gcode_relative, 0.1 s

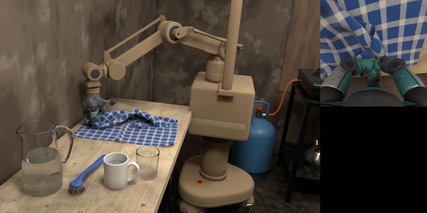R 553 536 48, 0 0 -100, 58 81 0, 3, tips 0 -12 114, 10 6 114, -10 6 114. Camera -14 1713 592, 20 -91 -35, -97 -23 4

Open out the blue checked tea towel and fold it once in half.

G91 G1 X0.0 Y3.2 Z-2.0 A0.0 B0.0 C0.5 S0.0
